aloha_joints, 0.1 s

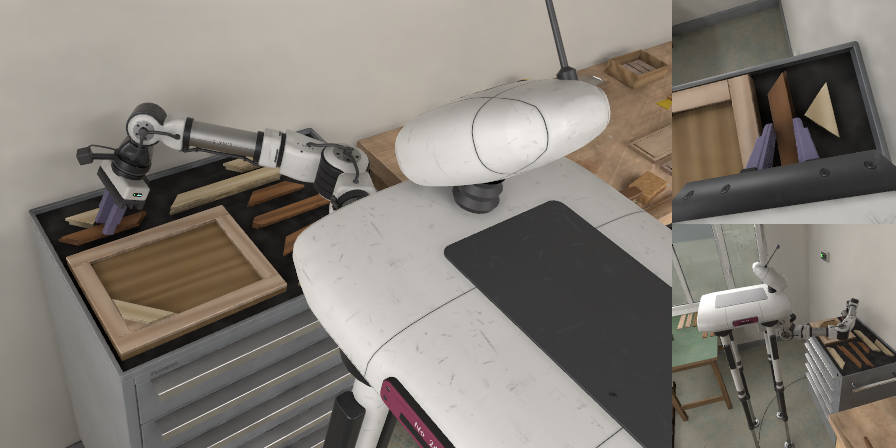R joints 29 90 -84 84 -76 75 -37, 806 223 38, 0 43 -90, 100 1 1, 26. Torso joints 679. Base. Camera -195 521 978, 56 -49 -67, -57 -81 12
[0.512, 1.564, -1.461, 1.473, -1.333, 1.313, -0.641, 0.24, 0.679, 0.000, 0.000, 0.000]

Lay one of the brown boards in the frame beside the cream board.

[0.506, 1.600, -1.431, 1.460, -1.303, 1.347, -0.635, 0.00, 0.679, 0.000, 0.000, 0.000]
